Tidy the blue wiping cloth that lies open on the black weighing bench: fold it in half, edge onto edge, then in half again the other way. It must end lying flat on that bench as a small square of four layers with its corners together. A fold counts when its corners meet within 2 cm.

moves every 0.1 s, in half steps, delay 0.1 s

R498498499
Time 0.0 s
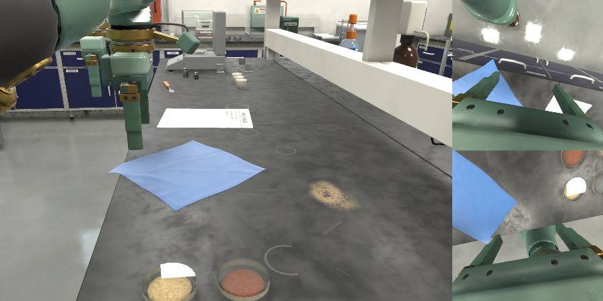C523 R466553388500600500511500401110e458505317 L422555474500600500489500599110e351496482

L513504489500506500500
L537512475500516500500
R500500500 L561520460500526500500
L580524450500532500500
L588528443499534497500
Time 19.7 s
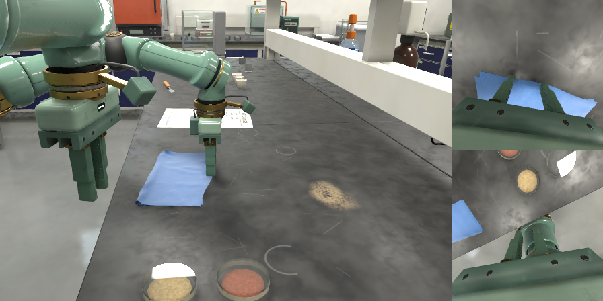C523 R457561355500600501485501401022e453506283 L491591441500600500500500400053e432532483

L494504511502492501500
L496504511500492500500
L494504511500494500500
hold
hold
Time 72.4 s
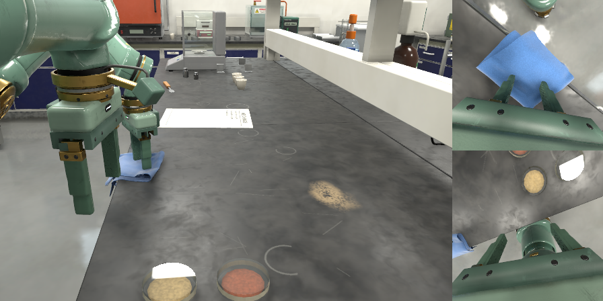C523 R458562358500600500494500400090e455506286 L450591447500600500448500585052e402513495

L512504502
L512504502
L511504501
L506504501
hold
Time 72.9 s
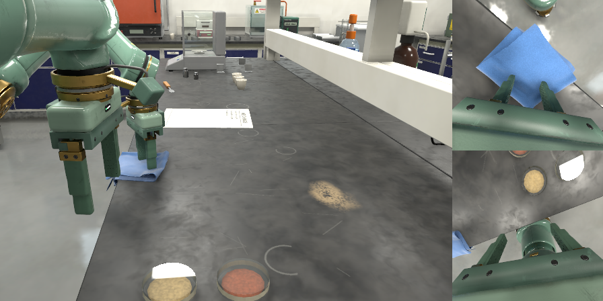C523 R458562358500600500494500400090e455506286 L453591447500600500448500585052e404512494

L502504501
hold
L502504501
L506504501
L512504502
L519504503
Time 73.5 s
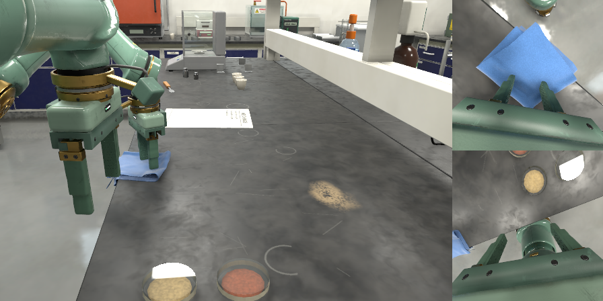C523 R458562358500600500494500400090e455506286 L455591448500600500448500585052e405512493

L523504504e515508497
L525504505
L527504506
L529504505
L532506504
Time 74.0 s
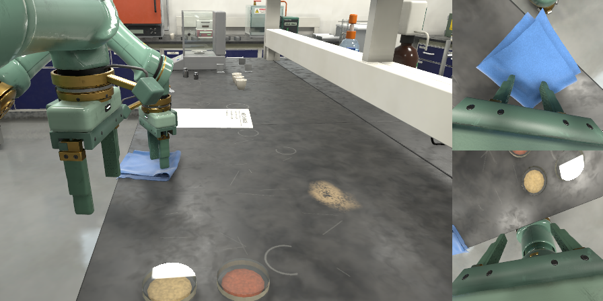C523 R458562358500600500494500400090e455506286 L462591448500600500448500585052e409512492

L537506504
L540506506
L542506507
L542506507
L536506506
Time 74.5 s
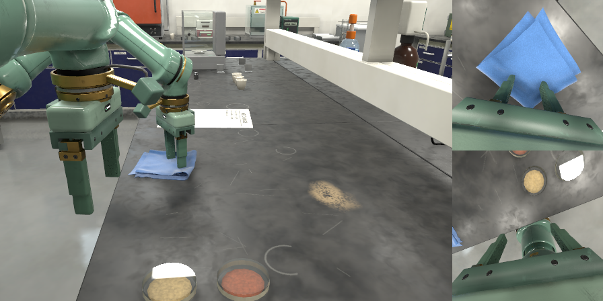C523 R458562358500600500494500400090e455506286 L473591450500600500448500585052e416512488

L525506505
L512506502
hold
L502506501
hold
L502504501
L500494500
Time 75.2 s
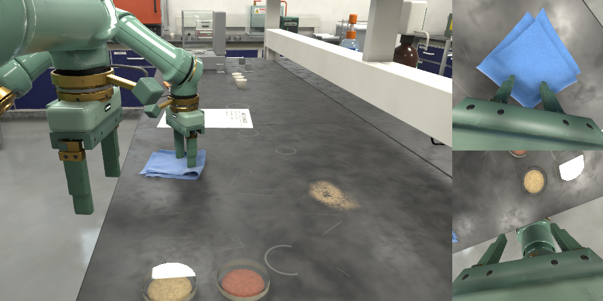C523 R458562358500600500494500400090e455506286 L476591450500600500448500585052e418512486

L500482500e494498503
L500470500
L496464500500494500489
L479464505500470500500
L461468508500444500488
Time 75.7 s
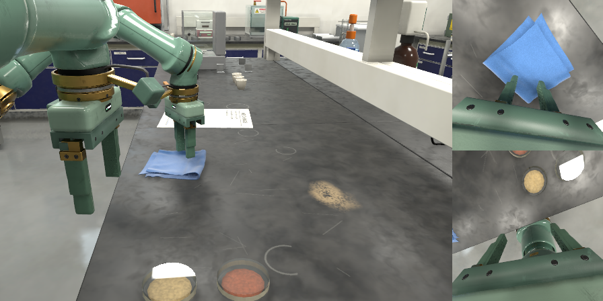C523 R459562358500600500494500400090e455506286 L474584450500600500440500580041e415509486

L449478511500432500500e454472509
L444488510500430500491e453478511
L446494511500430500500e455480507
L450498509499432502500e457480504
L459500507499442502500e466482500
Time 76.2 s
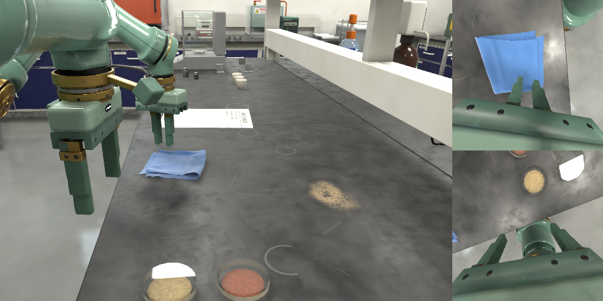C523 R458563358500600500494500400090e455506286 L460581453500600500404501527020e402502489

L472500505500456500500e479488497
L485506503502476501500
L495512502
L500510500
L500502500500500500500
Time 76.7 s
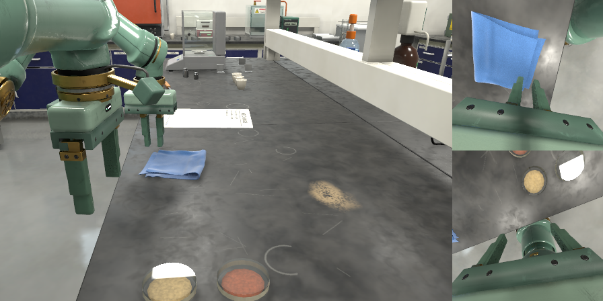C523 R458562358500600500494500400090e455506286 L456583454500600500400500506020e399501489

hold
hold
L502514488499500490504
L505526475498500483500
L502528480499500486500
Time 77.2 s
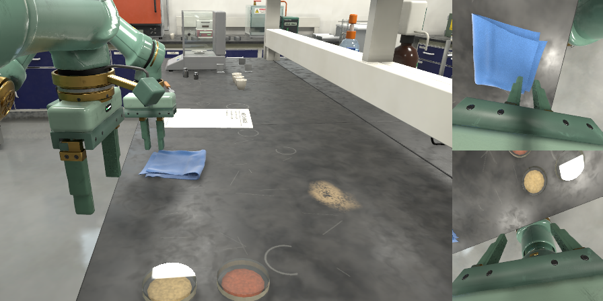C523 R458562358500600500494500400090e455506286 L457586452506600500400506506024e399502489

L499526493
L498524499
L498520499
L498512499
hold
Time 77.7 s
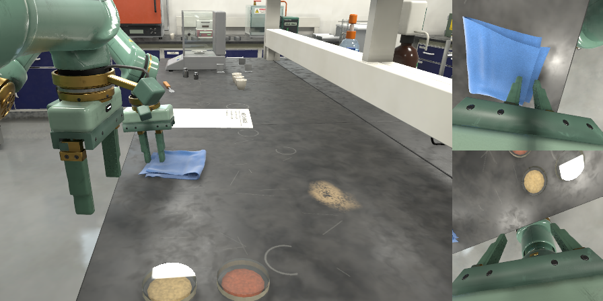C523 R458562358500600500494500400090e455506286 L457592451509600500401509506024e401503490

hold
L497504501500500500497
L496504500500500500494
L496504500
L496504500499500502497
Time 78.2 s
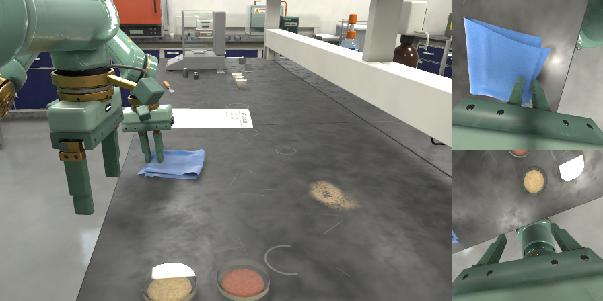C523 R458562358500600500494500400090e455506286 L457592451509600500401509506018e401503490

hold
L495504502
hold
hold
hold
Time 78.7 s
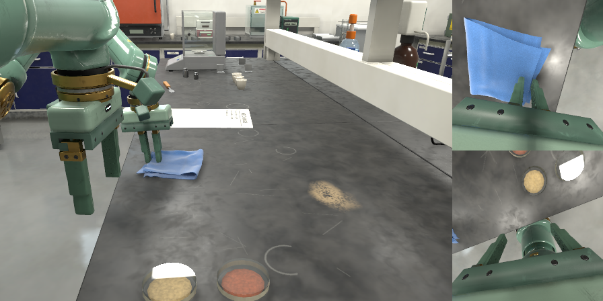C523 R458562358500600500494500400090e455506286 L456592451509600499401509506015e400503490

L504504489500508500500
L511504476500518500500
L519504460500528500500
L525504450500538500500e549508481
L526504444499542502500
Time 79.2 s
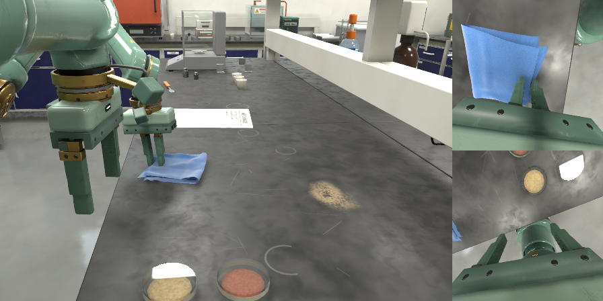C523 R458562358500600500494500400090e455506286 L460592443509600498404509525015e408503487

L527504442499542502500
L530504441500542500500e554522482
L528504445498540499500e549540495
L521504457498532499500e538536498
L515504469498522499500e529524493
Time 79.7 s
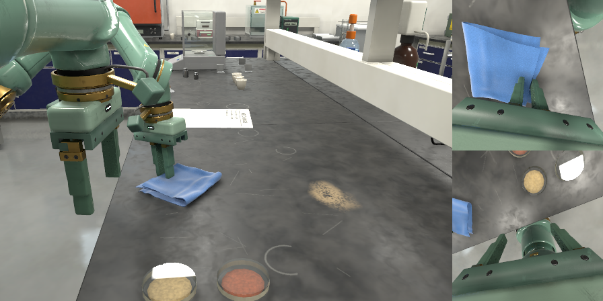C523 R458562358500600500494500400090e455506286 L467591429507600495419509557015e420509482

L508494482500512500500
L501484494
L500470500
R498498504500498500496 L500462500498506499500
R499502511500492500500 L504468502500526500500
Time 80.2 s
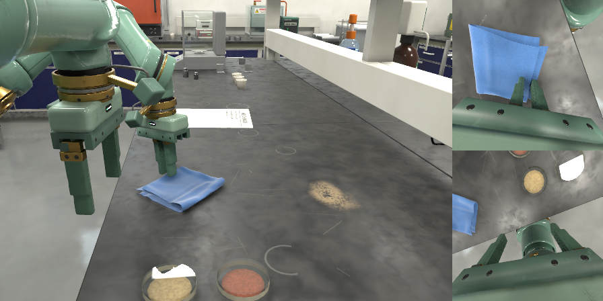C523 R458562359500600500495500400086e455506286 L468585427507600494425509565015e420507482

R499506522500484500494 L508480507504552502497
R501508532500478500500 L512486511506572501500e508524511
R501510539500476500495 L513486514504584500500e507532516
R501512544500474500500 L516488516504588500500e510528510
R502512547500474500495 L516490516507588499497e513526505
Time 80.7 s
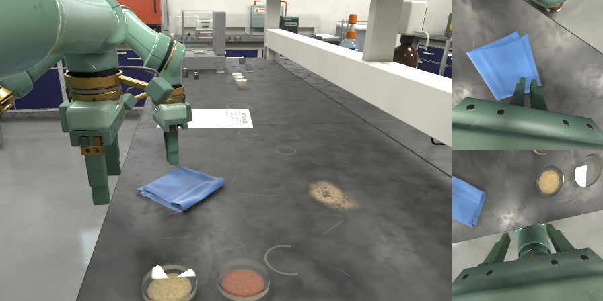C523 R459565369500600500517500401070e458506295 L472581431502600495487505599008e421513484

R503512549500474500500 L515492515507588499500e514526503
R502512551500474500494 L514494512506588501500e512522502
R502512551501474498500 L514494512506590501500e514520499
R502514551503474499494 L512494511504590500500e511520501
R501516553502474501500 L509496509503590499500e509524505
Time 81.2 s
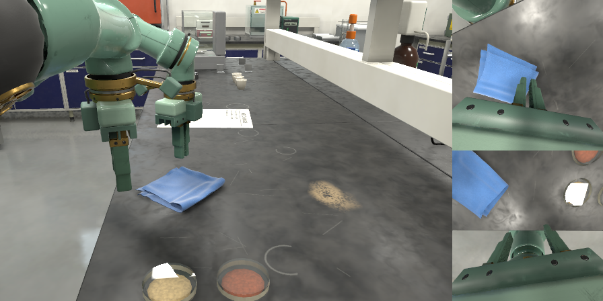C523 R460569381500600500538500408058e460508310 L476580434500600499559501580008e425519485

R501518556500472500495e502508529 L507500508501588498503e507528508
R502520554501472498500e500512555 L509502509501588498503e505532507
R501520553500472500497e500516555 L509502509501590498491e505532507
R500524550500472500500 L508504511500590500500e507528504
R502526547501472498500 L508504511500588500500e504526505
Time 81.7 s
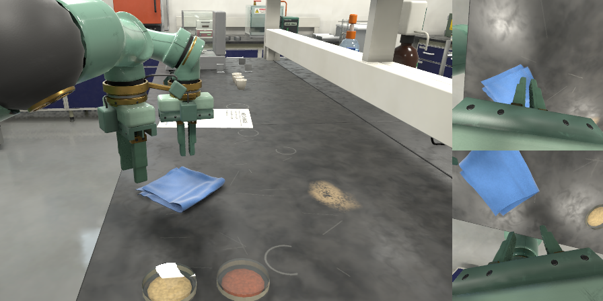C523 R461574396500600500561500421050e460512324 L479580437500600500600500508000e426527487

R504530543501472498500 L509504509500588500500
R501530539502474501500 L509502509501586498500
R500526530502478501500 L506500506501572498500e504502497
R498522520501482498500 L505500503500554500500e498490499
R499518511 L502506501500530500500
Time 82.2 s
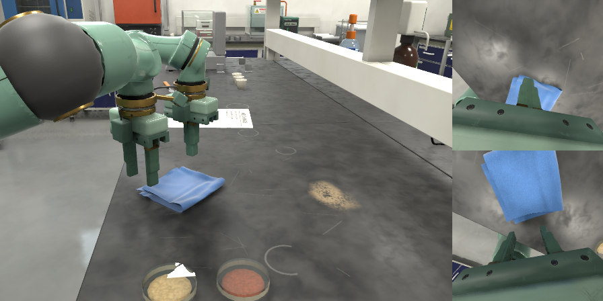C523 R462582405500600500578500437050e460517334 L481581439500600500581500441000e427530487

R498516504 L497512501
L498510499
hold
hold
hold
R505512503500500500492 L484510505
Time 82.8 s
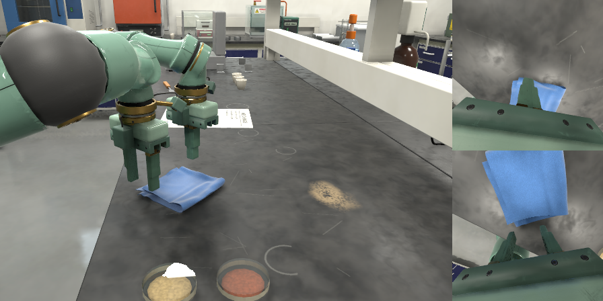C523 R461584406500600500578500438050e460518334 L481583439500600500579500438000e427530487

R508522507 L470522509e479504518
R504528505 L476528507e481496514
R502528501 L490526501
R498526499 L498526499
R497522501 L500522500
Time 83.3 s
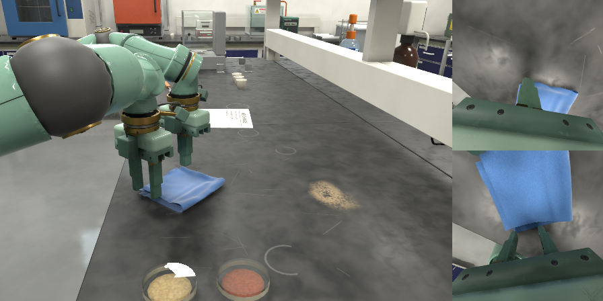C523 R463591406500600500578500438042e461523336 L477590440500600500579500438000e424531490

R497512501 L497512501
hold
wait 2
R501504498 L496506503
L493506505
L489506508
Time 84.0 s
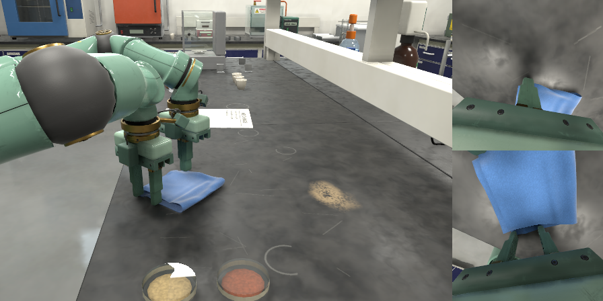C523 R463593406500600500578500438042e461524336 L476591440500600500579500438000e424532490

R500504500 L489506508
L489506508
L492506507
L494506506
hold
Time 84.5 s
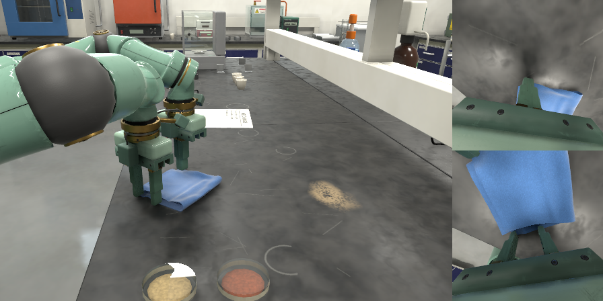C523 R463593406500600500578500438042e461524336 L474591442500600500579500438000e422532492

hold
hold
L503506499
L506506497
L510506494
L511506492
